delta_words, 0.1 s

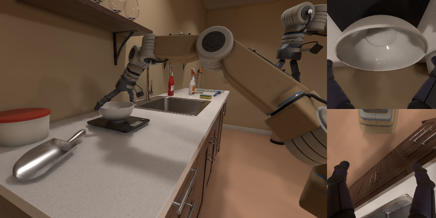R 443 42 584, 0 100 0, -94 0 -34, 126, tips 0 -74 146, 0 74 147. L -200 146 652, -49 83 25, -46 0 -89, 126, tips 0 99 128, 0 -101 130. Camera 1137, 1 23 97, 100 -3 0

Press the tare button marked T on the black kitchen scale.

R right 0 tipaway 0 L left 1 up 8 near 1t500500501i500502501
